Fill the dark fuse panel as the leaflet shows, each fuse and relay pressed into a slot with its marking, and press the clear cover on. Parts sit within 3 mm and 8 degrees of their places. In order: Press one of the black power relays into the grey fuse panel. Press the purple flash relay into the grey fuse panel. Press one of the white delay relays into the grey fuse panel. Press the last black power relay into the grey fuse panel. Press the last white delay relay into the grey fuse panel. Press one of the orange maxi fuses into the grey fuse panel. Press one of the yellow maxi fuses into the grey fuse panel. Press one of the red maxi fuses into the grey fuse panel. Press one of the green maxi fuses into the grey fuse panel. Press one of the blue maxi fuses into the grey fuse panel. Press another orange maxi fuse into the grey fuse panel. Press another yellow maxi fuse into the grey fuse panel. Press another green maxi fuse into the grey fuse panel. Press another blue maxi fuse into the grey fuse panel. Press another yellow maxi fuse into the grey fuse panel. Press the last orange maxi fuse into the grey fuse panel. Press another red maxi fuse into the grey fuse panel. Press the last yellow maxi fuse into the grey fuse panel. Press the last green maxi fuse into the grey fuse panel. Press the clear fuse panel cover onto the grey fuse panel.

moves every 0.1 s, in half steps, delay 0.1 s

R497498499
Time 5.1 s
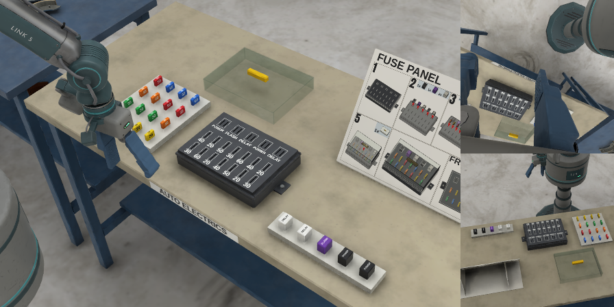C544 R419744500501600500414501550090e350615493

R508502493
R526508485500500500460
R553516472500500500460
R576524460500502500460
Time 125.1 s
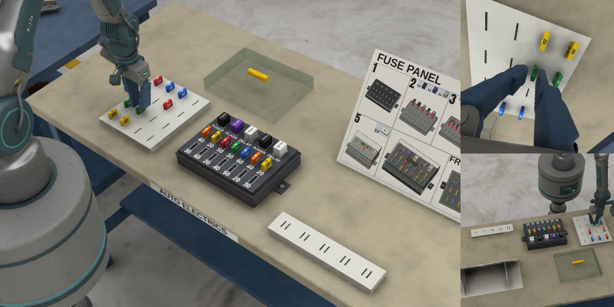C544 R410797609500600500424500565019e393647573

R502516496
hold
R500500497
R500498497500500500481
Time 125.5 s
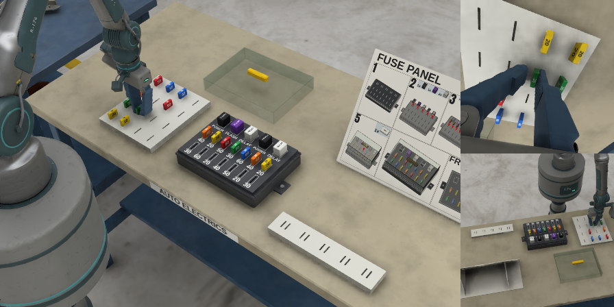C544 R410800609500600500424500565019e394648574

hold
hold
hold
R499494498
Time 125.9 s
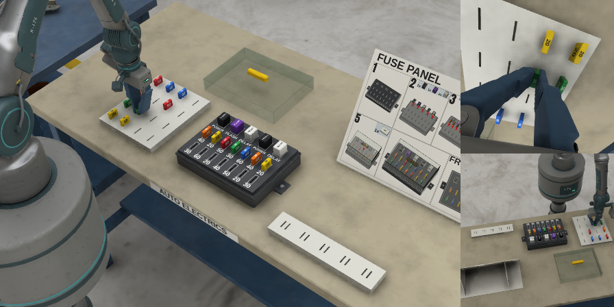C544 R410800609500600500424500565008e394649574

R499478498
R500458497
R504430492
R513414484
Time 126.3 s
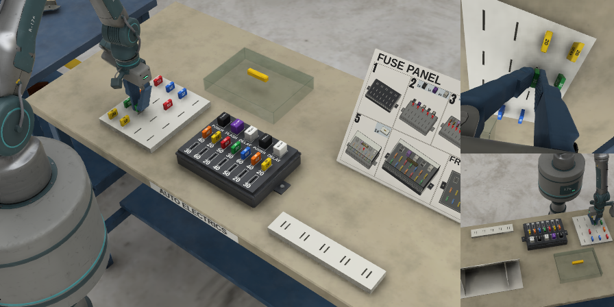C544 R410794609500600500424500565008e392643570

R530418464
R547438444500500503500
R558462430
R566482423501502502500
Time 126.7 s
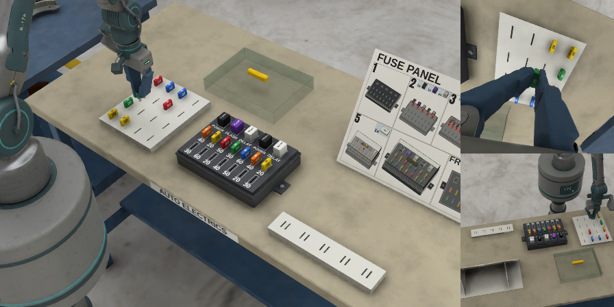C544 R417779600499600501424499565008e394633556

R567494418501502502500
R568498419501500502500
R567498419
R567498419500500500500
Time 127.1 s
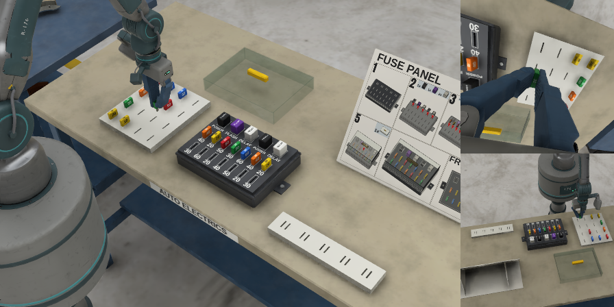C544 R432778584497600503424496565008e403631547

R567498419
R566502421500500500500
R559512431
R547522441
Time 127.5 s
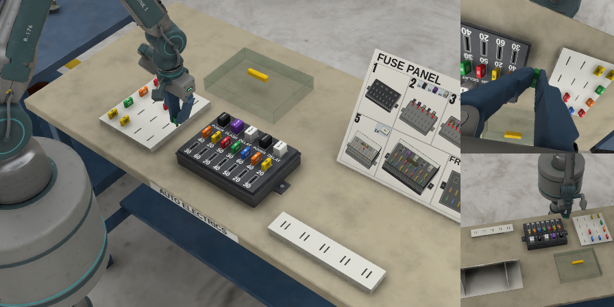C544 R446779568497600504424495565008e412632538

R527528464
R511526485
R502516496
R499504499
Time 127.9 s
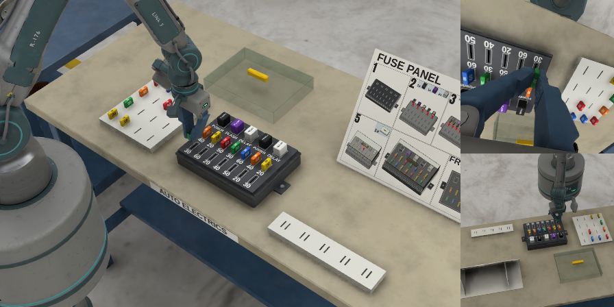C544 R451784562497600503424496565008e417636537

hold
hold
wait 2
R496498501
hold
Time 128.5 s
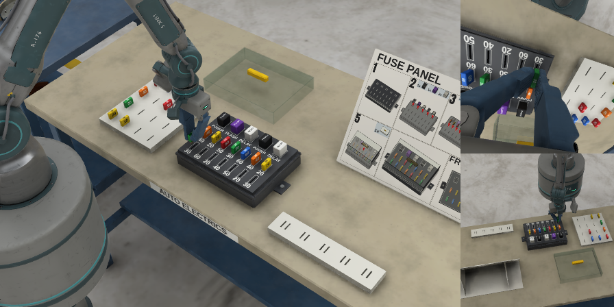C544 R452785562497600503424496565008e417636537

R494498500
hold
hold
hold
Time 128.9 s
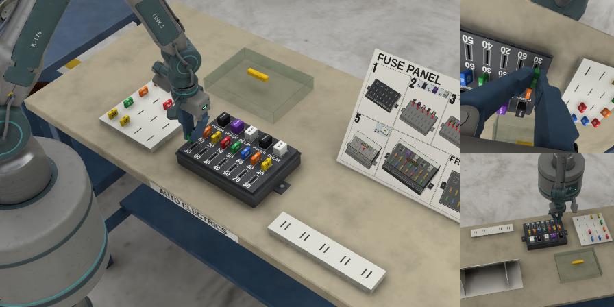C544 R451785562497600503424496565008e417636537

R497504500
R497512500
R499516499
R499514499
R497512500
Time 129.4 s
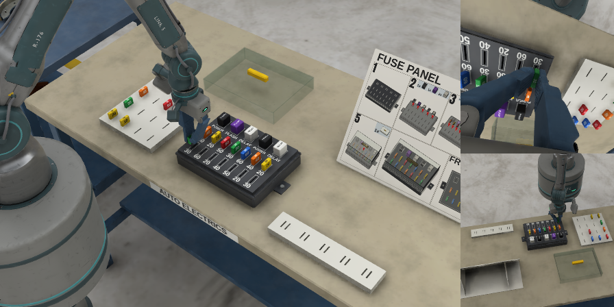C544 R451788562497600503424496565008e419638538

R497514500
R497516500
R496518498
R496518498
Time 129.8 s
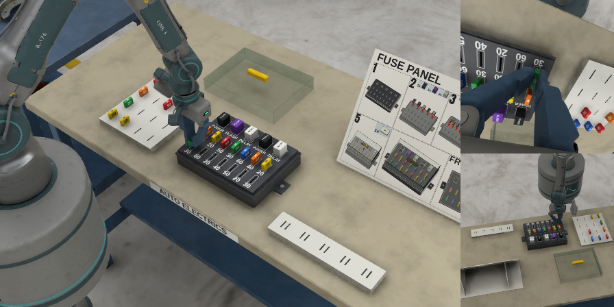C544 R451790562497600503424496565007e421639540

R496520498
R497516500
R497512500
R497504500
